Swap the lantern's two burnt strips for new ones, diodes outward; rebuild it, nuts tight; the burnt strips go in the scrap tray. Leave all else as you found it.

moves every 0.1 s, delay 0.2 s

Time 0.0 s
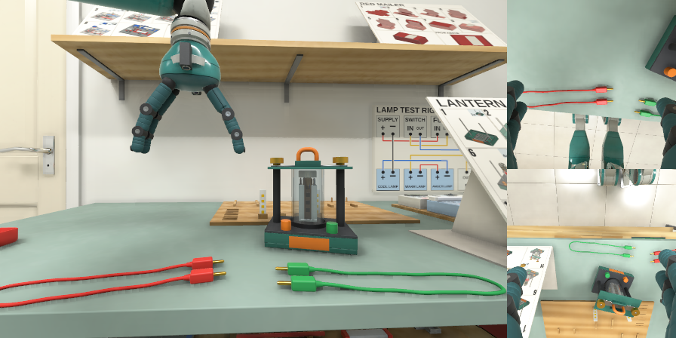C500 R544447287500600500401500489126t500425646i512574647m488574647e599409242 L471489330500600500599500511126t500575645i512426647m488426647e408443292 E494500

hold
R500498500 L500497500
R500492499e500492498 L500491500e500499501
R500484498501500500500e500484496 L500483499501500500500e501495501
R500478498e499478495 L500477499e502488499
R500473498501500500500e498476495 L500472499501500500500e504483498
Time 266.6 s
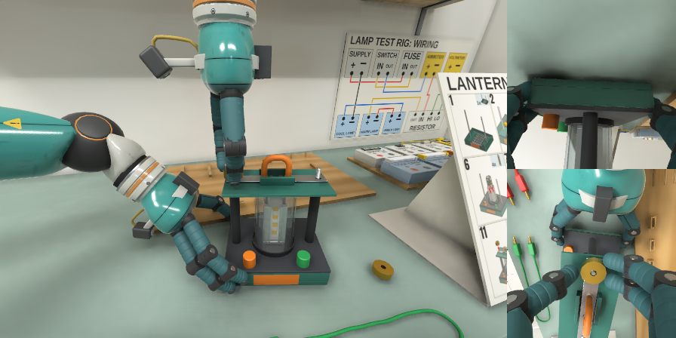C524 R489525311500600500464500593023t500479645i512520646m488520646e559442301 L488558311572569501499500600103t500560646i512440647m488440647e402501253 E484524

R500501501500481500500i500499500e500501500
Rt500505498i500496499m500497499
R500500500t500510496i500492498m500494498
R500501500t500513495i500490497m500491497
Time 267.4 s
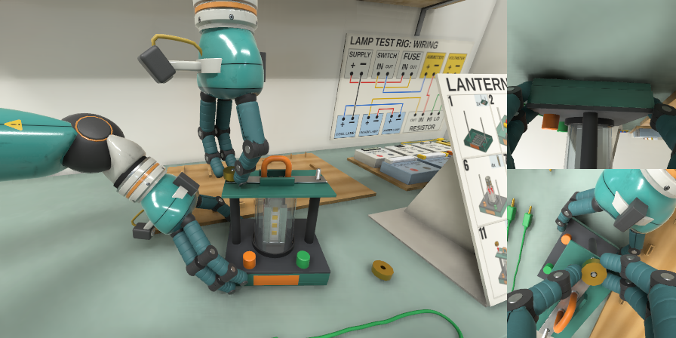C524 R489526311500600500444500583017t500483645i512516646m488517646e560444301 L488559311572569501499500600103t500560646i512440647m488440647e402501253 E484524

R501500501500549500500
R501500501500549500500t500510497i500495499m500492498
R501500501500549500500t500511496i500494498m500491497e496490497
R501500501500549500500t500510496i500495498
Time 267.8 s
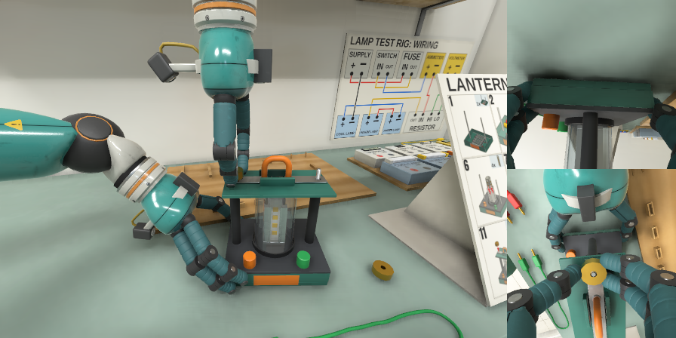C524 R489526311500600500512500599017t500482645i512516646m488517646e558441300 L489559311572569501499500600103t500560646i512440647m488440647e402501253 E484524

R500500501500538500500t500509497i500496499m500494498
R501500501500519500500t500510496i500495498
R501500501t500512495i500494498m500492497
hold
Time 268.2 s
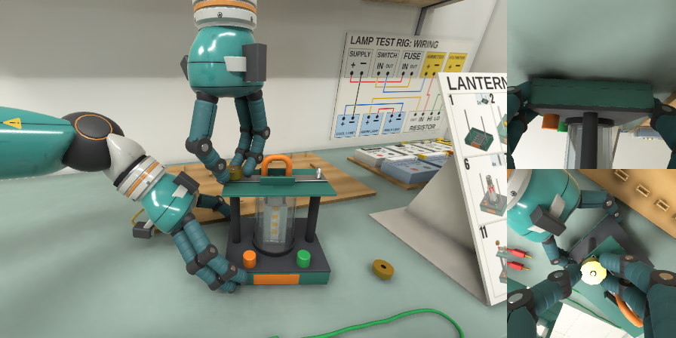C524 R489526311500600500566500575015t500483645i512515646m488515646e557437299 L489558311572569501499500600103t500560646i512440647m488440647e402501253 E484524

hold
Rt500518492i500489496m500487495
R501500501500501500500t500524489i500485494m500483493
R501500501500507500500t500524488i500484494
R501500501500514500500t500524488m500483493
R501500501500518500500t500523489i500485494
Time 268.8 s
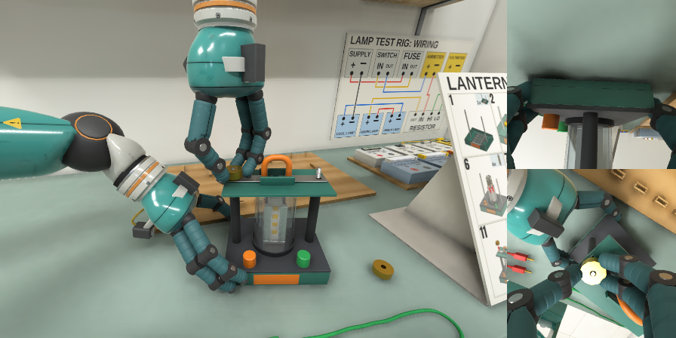C524 R489526311500600500568500573014t500484645i512515645m488515646e556437299 L489558311572569501499500600103t500560646i512440647m488440647e402501253 E484524

R501500501500518500500t500522489m500484493e496494497
R501500501500511500500
Rt500519491i500488495m500488495
Rt500518492i500489496m500488496
